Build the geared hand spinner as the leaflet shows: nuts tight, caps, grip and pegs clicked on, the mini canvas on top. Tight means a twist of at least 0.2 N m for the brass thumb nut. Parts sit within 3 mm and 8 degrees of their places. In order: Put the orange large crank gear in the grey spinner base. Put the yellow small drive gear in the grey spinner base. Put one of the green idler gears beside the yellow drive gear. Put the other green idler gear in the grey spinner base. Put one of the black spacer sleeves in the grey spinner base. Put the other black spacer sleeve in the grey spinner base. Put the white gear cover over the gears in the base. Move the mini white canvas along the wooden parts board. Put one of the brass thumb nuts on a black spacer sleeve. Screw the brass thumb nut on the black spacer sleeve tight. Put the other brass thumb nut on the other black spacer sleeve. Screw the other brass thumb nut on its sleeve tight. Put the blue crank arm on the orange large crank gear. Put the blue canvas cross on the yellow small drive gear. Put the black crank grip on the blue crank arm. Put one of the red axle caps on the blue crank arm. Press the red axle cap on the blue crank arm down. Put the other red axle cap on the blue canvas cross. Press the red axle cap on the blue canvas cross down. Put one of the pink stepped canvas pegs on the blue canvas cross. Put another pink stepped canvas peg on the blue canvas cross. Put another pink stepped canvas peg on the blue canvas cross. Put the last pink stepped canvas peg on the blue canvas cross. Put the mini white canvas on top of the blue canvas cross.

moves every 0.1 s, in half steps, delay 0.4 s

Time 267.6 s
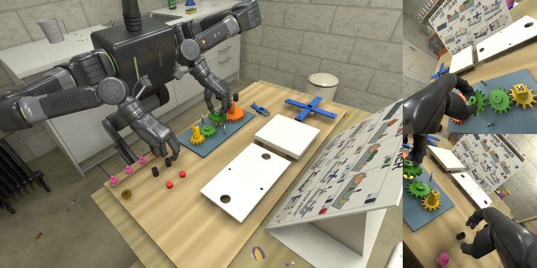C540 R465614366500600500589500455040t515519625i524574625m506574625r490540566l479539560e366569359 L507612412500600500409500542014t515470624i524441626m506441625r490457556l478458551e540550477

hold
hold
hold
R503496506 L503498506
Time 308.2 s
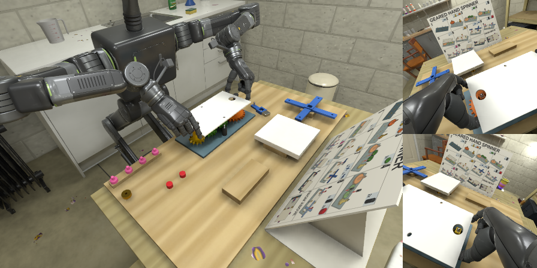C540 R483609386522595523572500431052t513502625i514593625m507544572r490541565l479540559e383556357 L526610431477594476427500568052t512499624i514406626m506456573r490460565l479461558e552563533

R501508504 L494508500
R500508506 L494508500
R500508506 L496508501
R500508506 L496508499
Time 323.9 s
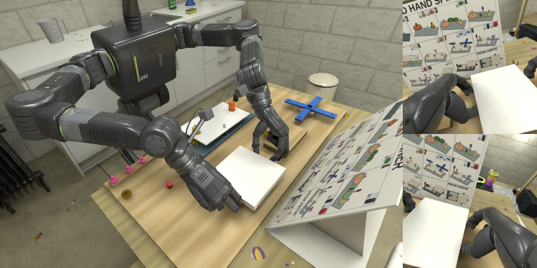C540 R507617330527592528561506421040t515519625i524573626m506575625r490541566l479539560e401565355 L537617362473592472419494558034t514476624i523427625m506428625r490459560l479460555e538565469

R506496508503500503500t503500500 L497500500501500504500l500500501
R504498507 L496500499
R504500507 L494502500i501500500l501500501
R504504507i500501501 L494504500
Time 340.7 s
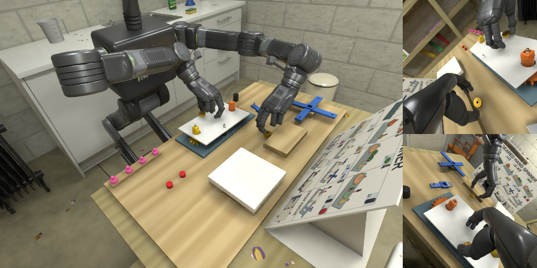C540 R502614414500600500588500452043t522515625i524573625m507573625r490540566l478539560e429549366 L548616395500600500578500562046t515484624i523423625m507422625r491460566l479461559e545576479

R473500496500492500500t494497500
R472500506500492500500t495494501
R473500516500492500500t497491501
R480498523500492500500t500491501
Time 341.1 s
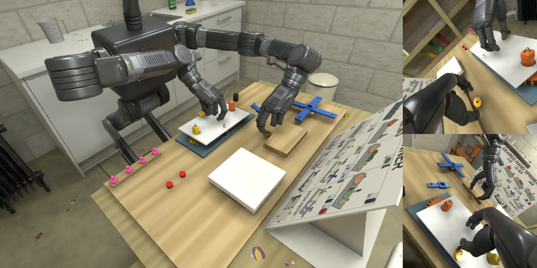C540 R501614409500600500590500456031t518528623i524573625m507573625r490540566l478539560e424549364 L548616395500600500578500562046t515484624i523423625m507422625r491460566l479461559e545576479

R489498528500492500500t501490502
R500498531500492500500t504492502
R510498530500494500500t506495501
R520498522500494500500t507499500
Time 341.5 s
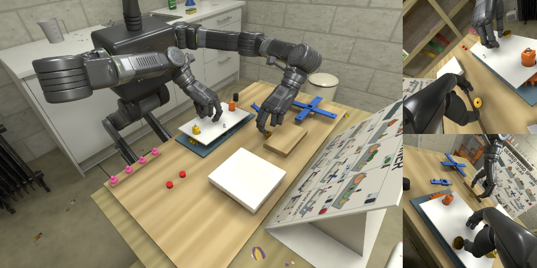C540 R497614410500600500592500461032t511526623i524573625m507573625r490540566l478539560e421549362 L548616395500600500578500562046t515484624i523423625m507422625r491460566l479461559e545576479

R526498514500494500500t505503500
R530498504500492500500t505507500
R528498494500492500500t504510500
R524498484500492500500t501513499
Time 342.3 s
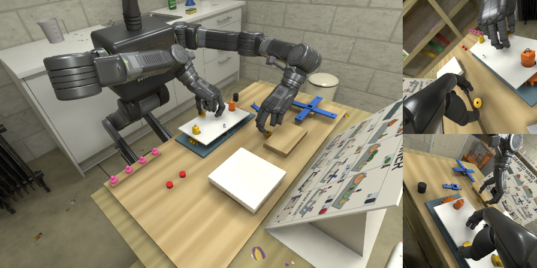C540 R501614416499600500596501470047t521511625i524573625m507573625r490540566l478539560e426550364 L548616395500600500578500562046t515484624i523423625m507422625r491460566l479461559e545576479

R473498490500492500500t493498500
R472498500500492500500t497495501
R473498510500492500500t499492502
R477498517500492500500t501492501
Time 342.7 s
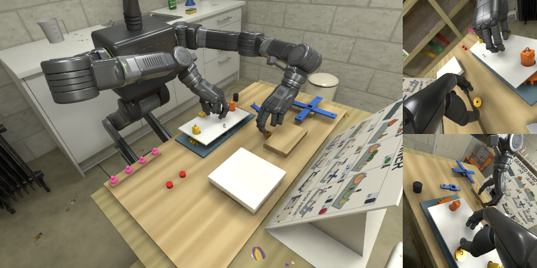C540 R502614411500600500597500475031t517527623i524573625m507573625r490540566l478539560e422551362 L548616395500600500578500562046t515484624i523423625m507422625r491460566l479461559e545576479

R483500526500492500500t503491501
R493500533500492500500t505492501
R504498532500492500500t507495501
R514498528500492500500t508499501
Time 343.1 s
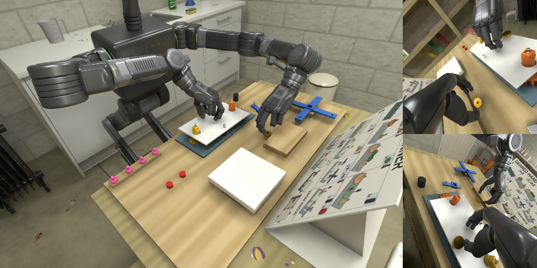C540 R498614411500600500598500479032t511526623i524573625m507573625r490540566l478539560e418551361 L548616395500600500578500562046t515484624i523423625m507422625r491460566l479461559e545576479

R524498521500492500500
R530498510501494499500t505506500
R530498498501494499500t503508500
R525498489500494500500t501511499e504498501
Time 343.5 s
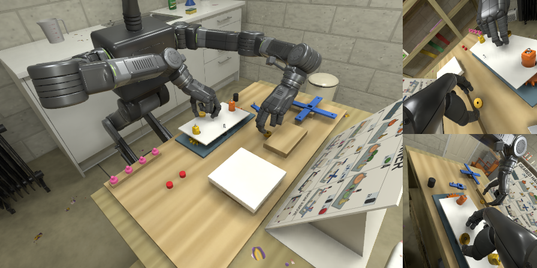C540 R496614416500600500599500485044t512514625i524573625m507573625r490540566l478539560e420551362 L548616395500600500578500562046t515484624i523423625m507422625r491460566l479461559e545576479

R520498480499492499500t497512499
R510498473499492499500t494511499
R498498470499492499500t492507499
R490498476500494500500t490502499
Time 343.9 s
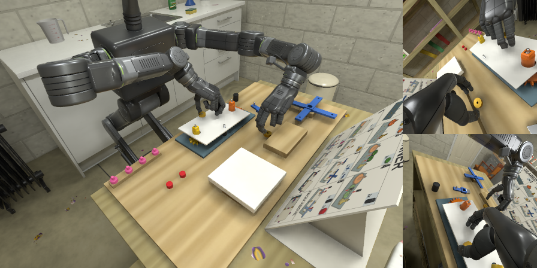C540 R501614417500600500599500489046t522512625i524573625m507573625r490540566l478539560e423551363 L548616395500600500578500562046t515484624i523423625m507422625r491460566l479461559e545576479

Rt491497500
Rt492494501
Rt496494501
Rt498494501
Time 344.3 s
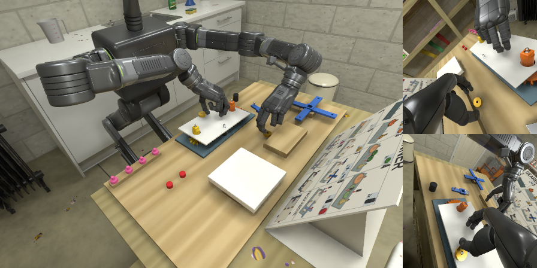C540 R503614413500600500600500494030t520528623i524573625m507573625r490540566l478539560e420552361 L549616395500600500578500562046t515484624i523423625m507422625r491460566l479461559e545576479

Rt500494501
Rt501494501
R492500500500498500500t502494500
R483500497500496500500t503494500
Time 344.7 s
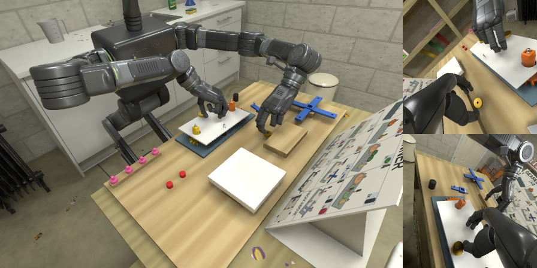C540 R502614412500600500600500495035t511524624i524573625m507573625r490540566l478539560e419552361 L548616395500600500578500562046t515484624i523423625m507422625r491460566l479461559e545576479

R473500499500494500500t504494500
R469498506500492500500t504493501
R470498516500492500500t505493501
R479498524500492500500t506494501
R489498528500492500500
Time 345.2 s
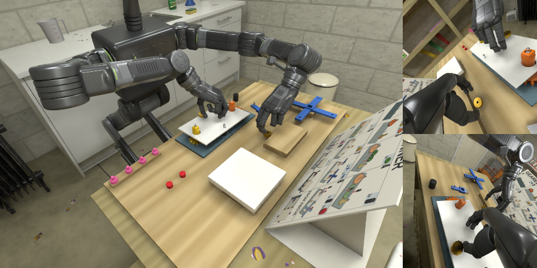C540 R501614412500600500600500497035t511523623i524573625m507573625r490540566l478539560e417552360 L548616395500600500578500562046t515484624i523423625m507422625r491460566l479461559e545576479

R500498531500492500500t504500501
R510498527500492500500t503503500
R519498521500494500500t501505500
R524498513500494500500t500506500
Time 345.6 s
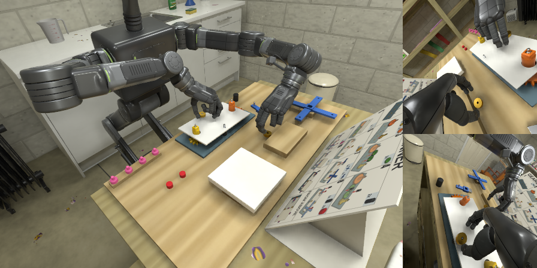C540 R496614414500600500600500502044t515515624i524573625m507573625r490540566l478539560e415552360 L548616395500600500578500562046t515484624i523423625m507422625r491460566l479461559e545576479

R527498504500492500500t499508500
R527498493500492500500t498510499
R523498483501492499500t495511499
R513498476500494497500t492510499
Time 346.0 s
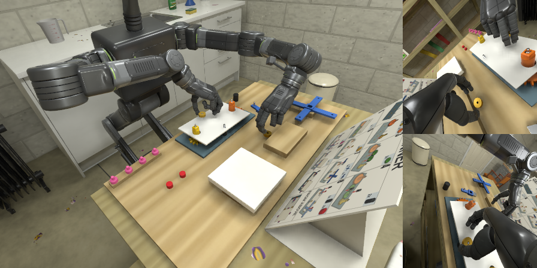C540 R498614419500600500600500507046t518513625i524573625m507573625r490540566l478539560e420552361 L548616395500600500578500562046t515484624i523423625m507422625r491460566l479461559e545576479

R501500470499494499500t490506499
R489500475500492500500t491500499e474500492
R479500479500492500500t493496500
R473498490500492500500t497495500
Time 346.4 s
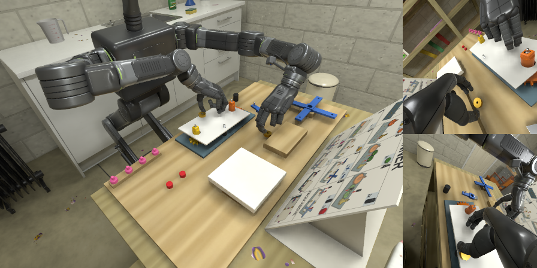C540 R503614418500600501599500512036t522523624i524573625m507573625r490540566l478539560e421553361 L548616395500600500578500562046t515484624i523423625m507422625r491460566l479461559e545576479

R469500500500492500500t499493501
R473500510500492500500t501495501
R476500516500492500500t503493501
R483498526500492500500t505494501
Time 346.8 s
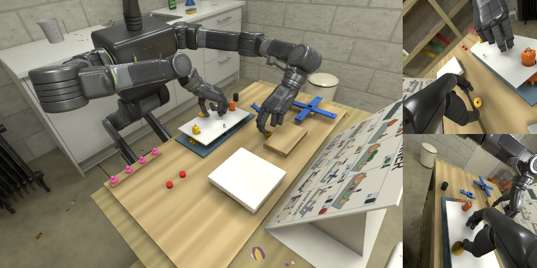C540 R501614413500600500599500516032t511526623i524573625m507573625r490540566l478539560e416553360 L548616395500600500578500562046t515484624i523423625m507422625r491460566l479461559e545576479

R492498531500492500500t507496501
R504498532500492500500t508499501
R513498530500492500500t508502500
R523498522500494500500t507506500
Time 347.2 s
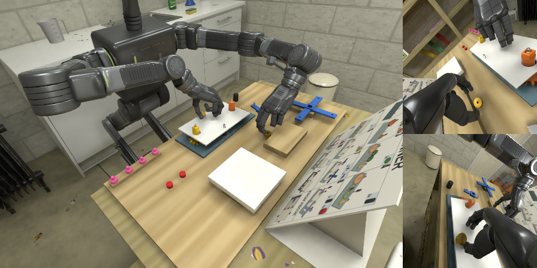C540 R497614414500600500598500522038t508520624i524573625m507573625r490540566l478539560e413554359 L548616394500600500578500562046t515484624i523423625m507422625r491460566l479461559e545576479

R528498511500494500500t505509500
R530498501500494500500t502511499
R527496490501492499500t498512499
R518496481t495510499
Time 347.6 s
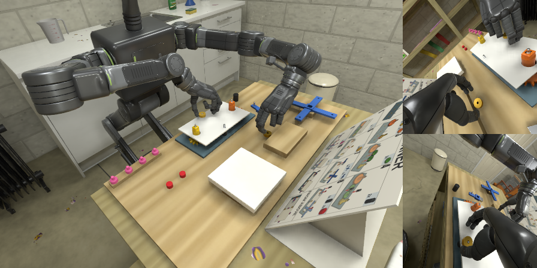C540 R497614419500600500596500527047t516512625i524573625m507573625r490540566l478539560e417554360 L548616395500600500578500562046t515484624i523423625m507422625r491460566l479461559e545576479

R508498472499494499500t493506499
R494500472t491501500
R484500473t490497500
R476500482t491493501
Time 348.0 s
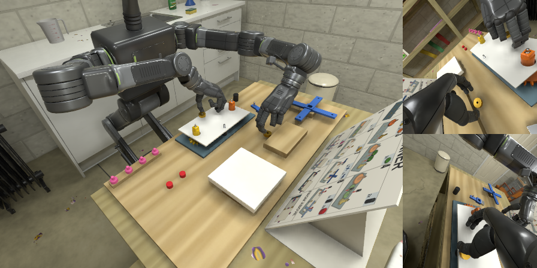C540 R502614420500600501595500531036t524522624i524573625m507573625r490540566l478539560e420554361 L548616395500600500578500562046t515484624i523423625m507422625r491460566l479461559e545576479

R470500490t494490501e473498493
R467500502t497488502e479496496
R469502512t501486502e487496499
R479500521t504490501e497496500
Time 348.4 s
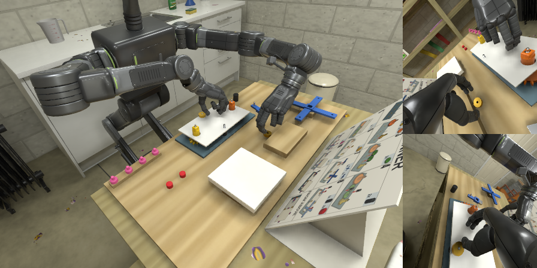C540 R502614415500600500594500533028t515531622i524573625m507573625r490540566l478539560e416555359 L548616395500600500578500562046t515484624i523423625m507422625r491460566l479461559e545576479

R490498530t506495501
R503496531t505498501
R514498528t504501500
R523498520t503503500
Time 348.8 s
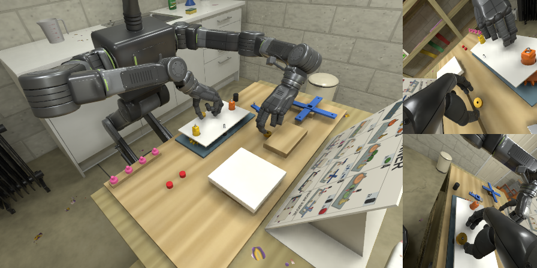C540 R496615415500600500594500533040t510518624i524573625m507573625r490540566l478539560e413554358 L548616395500600500578500562046t515484624i523423625m507422625r491460566l479461559e545576479

R530498510t501507500
R527494504t499508500
R520484503t497511499
R501480496t494514499
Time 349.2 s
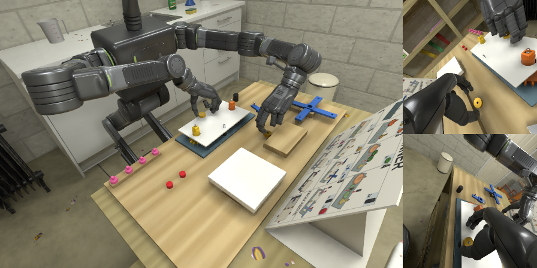C540 R497615420500600500594500533046t516512625i524573625m507573625r490540566l478539560e418554360 L548616395500600500578500562046t515484624i523423625m507422625r491460566l479461559e545576479

R476482479t493510498
R455492466t494505499
R446500464t493499500
R456506473t498495501
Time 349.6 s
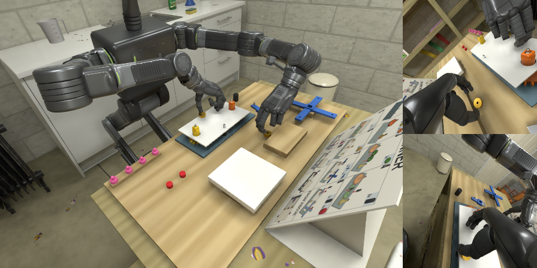C540 R501613422500600500595500533040t519519625i524573625m507573625r490540566l478539560e420553361 L548616395500600500578500562046t515484624i523423625m507422625r491460566l479461559e545576479

R476506487t501493501
hold
hold
Rt501499500
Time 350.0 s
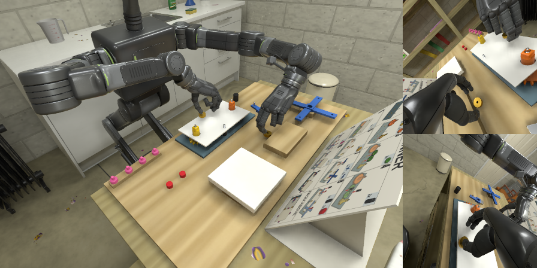C540 R494612416500600500595500533032t513526624i524573625m507573625r490540566l478539560e410554358 L548616395500600500578500562046t515484624i523423625m507422625r491460566l479461559e545576479

hold
hold
R500506503
R501512504
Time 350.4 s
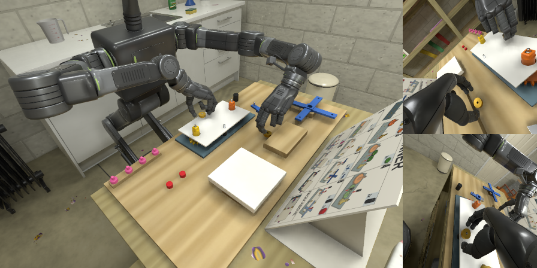C540 R492613415500600500594500533038t514521624i524573625m507573625r490540566l478539560e409555358 L548616395500600500578500562046t515484624i523423625m507422625r491460566l479461559e545576479

R500512503
hold
hold
hold
R500496503e503490503
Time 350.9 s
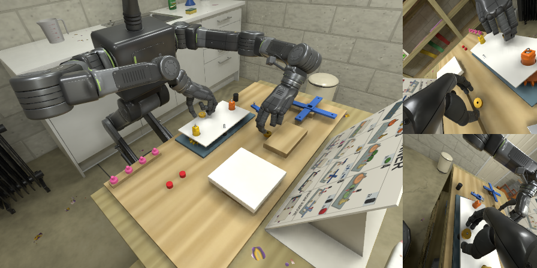C540 R493614415500600500594500533038t515521624i524573625m507573625r490540566l478539560e410555358 L548616395500600500578500562046t515484624i523423625m507422625r491460566l479461559e545576479

R501496504e501490501
Re506496503
hold
hold
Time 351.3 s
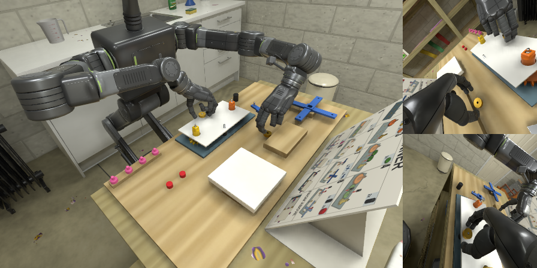C540 R493615415500600500594500533038t515521624i524573625m507573625r490540566l478539560e410555358 L548616395500600500578500562046t515484624i523423625m507422625r491460566l479461559e545576479

hold
hold
Rt500505500i500495500m500494500
Rt500511500i500489500m500489500
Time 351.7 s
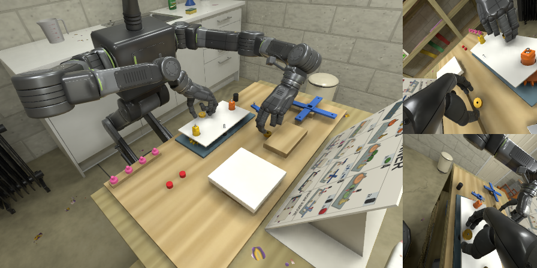C540 R493615416500600500594500533038t515521624i524573625m507573625r490540566l478539560e410555358 L548616395500600500578500562046t515484624i523423625m507422625r491460566l479461559e545576479

Rt500511500i500488500m500488500
Rt500505499i499498499m500497499
Rt502516495i499495498m499495497r500500498l501501498
Rt503530488i498488495m499488493r500500497
Rt504536483i498484494m499484492l501501497
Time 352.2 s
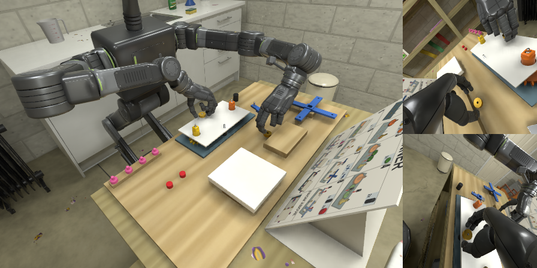C540 R493614416500600500594500533024t515527624i524566626m507565626r490540566l478539560e410554358 L548616395500600500578500562046t515484624i523423625m507422625r491460566l479461559e545576479

Rr500500497
Rt503536484i497482494m499482492r500500497l501500498
Rl500500498
Rr500500497l500500498
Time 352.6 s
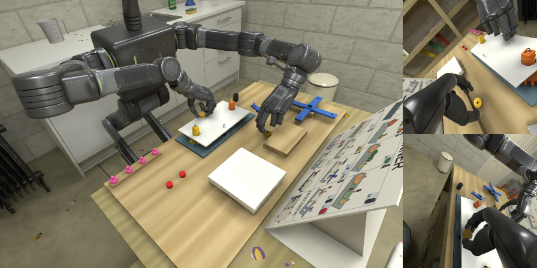C540 R493615416500600500594500533018t516530624i524563624m506563624r490540564l479540558e410555358 L548616395500600500578500562046t515484624i523423625m507422625r491460566l479461559e545576479

Rt502535483i498483493l500500498
Rt501533485i498485494m500484493r500501497l500501498
R500496500500502500500t501531486i498486494m500485493l500501498
R500498500500516500500t500530487i498487495m501486494r500501498l500501498
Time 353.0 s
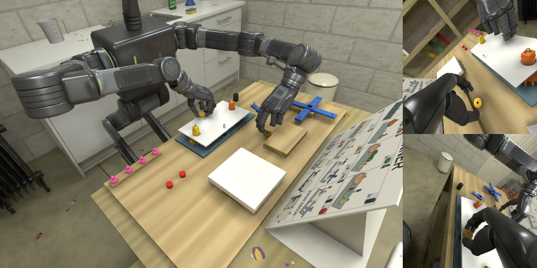C540 R493615416500600500594500533017t516531624i523562625m505563624r490540560l479540555e410555358 L548616395500600500578500562046t515484624i523423625m507422625r491460566l479461559e545576479

R500498500500530500500r500501499
R500498500500540500500r500501499l500501499
R500500500500542500500
R501500499499542499500t502528488i498488496r500501499
